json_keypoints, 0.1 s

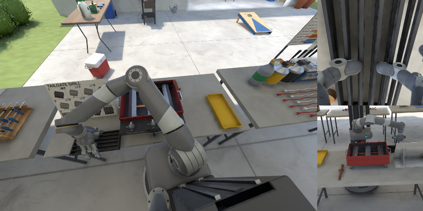R 325 494 37, 1 0 -100, -99 13 -1, 24, tips 0 -27 160, 30 94 176, 0 21 161, -30 94 176. Base. Head -15 55. Camera 10 139 773, 55 -15 -82, -26 -97 0
{"arm": {"points": [323.9, 494.1, 156.9, 346.7, 490.9, 37.1, 303.0, 496.5, 36.7], "thumb": [0.0, -26.7, 159.9], "index": [30.3, 94.2, 175.9], "middle": [0.0, 20.6, 160.5], "ring": [-30.3, 94.4, 176.2]}, "base": [0.0, 0.0, 0.000], "head": [-0.263, 0.960]}

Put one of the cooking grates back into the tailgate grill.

{"arm": {"points": [323.8, 494.3, 166.2, 339.2, 492.0, 46.4, 310.5, 495.7, 46.1], "thumb": [0.0, -4.2, 145.6], "index": [30.3, 94.3, 175.8], "middle": [0.0, -11.7, 136.8], "ring": [-30.3, 95.0, 176.3]}, "base": [0.1, 0.0, -0.001], "head": [-0.265, 0.959]}
